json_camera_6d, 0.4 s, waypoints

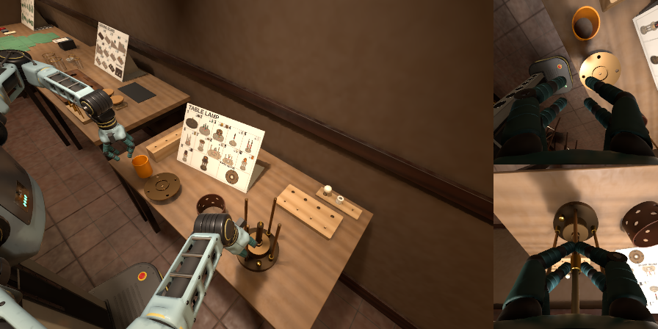R -13 229 677, 26 41 87, -73 -50 46, 0, tips 19 -7 129, 19 6 128, -19 14 131, -19 -14 131. L -480 -44 877, -2 69 73, 92 -27 28, 25, tips 18 21 131, 19 -21 131, -19 -21 131, -19 21 131. Base. Camera 857, 2 -69 -72
{"right": {"position": [-0.013, 0.229, 0.677], "rotation": [-0.626, 0.760, -0.172, -0.734, -0.501, 0.458], "gripper": 0.000, "thumb": [0.019, -0.007, 0.129], "index": [0.019, 0.006, 0.128], "middle": [-0.019, 0.014, 0.131], "ring": [-0.019, -0.014, 0.131]}, "left": {"position": [-0.480, -0.044, 0.877], "rotation": [-0.388, -0.674, 0.628, 0.921, -0.268, 0.282], "gripper": 0.025, "thumb": [0.018, 0.021, 0.131], "index": [0.019, -0.021, 0.131], "middle": [-0.019, -0.021, 0.131], "ring": [-0.019, 0.021, 0.131]}, "base": [0.000, 0.000, 0.000]}

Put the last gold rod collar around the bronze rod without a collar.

{"right": {"position": [-0.014, 0.305, 0.756], "rotation": [-0.625, 0.762, -0.168, -0.735, -0.503, 0.454], "gripper": 0.000, "thumb": [0.019, -0.004, 0.128], "index": [0.019, 0.001, 0.126], "middle": [-0.019, 0.002, 0.126], "ring": [-0.019, -0.001, 0.126]}, "left": {"position": [-0.479, -0.044, 0.877], "rotation": [-0.388, -0.674, 0.629, 0.921, -0.268, 0.282], "gripper": 0.026, "thumb": [0.019, 0.020, 0.131], "index": [0.019, -0.021, 0.131], "middle": [-0.019, -0.022, 0.131], "ring": [-0.019, 0.021, 0.131]}, "base": [0.000, 0.000, 0.000]}
